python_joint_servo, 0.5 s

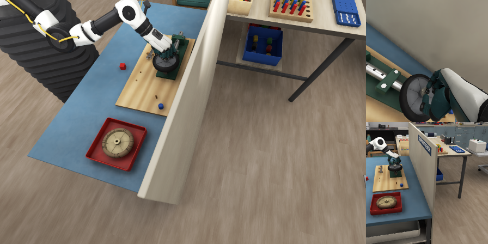R joints 27 24 84 4 -78 30, 553 -448 109, -1 0 -100, 83 -56 -1, 7, tips 18 32 106, 19 63 108, 6 44 72, -10 41 62, -21 39 57. Torso joints 360. Base. Camera 465 -1047 647, 12 44 -89, 96 -29 -2
arm.servo_j([0.473, 0.416, 1.465, 0.068, -1.363, 0.516])
arm.gripper.move(0.007)
arm.move_thumb(0.018, 0.032, 0.106)
arm.move_index(0.019, 0.063, 0.108)
arm.move_middle(0.006, 0.044, 0.072)
arm.move_ring(-0.010, 0.041, 0.062)
arm.move_little(-0.021, 0.039, 0.057)
torso.move(0.360)
base.move(0.000, 0.000, 0.000)

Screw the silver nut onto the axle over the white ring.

arm.servo_j([0.562, 0.630, 1.310, 0.891, -1.333, -0.541])
arm.gripper.move(0.008)
arm.move_thumb(0.017, 0.031, 0.106)
arm.move_index(0.018, 0.063, 0.108)
arm.move_middle(0.007, 0.044, 0.074)
arm.move_ring(-0.010, 0.041, 0.065)
arm.move_little(-0.021, 0.039, 0.060)
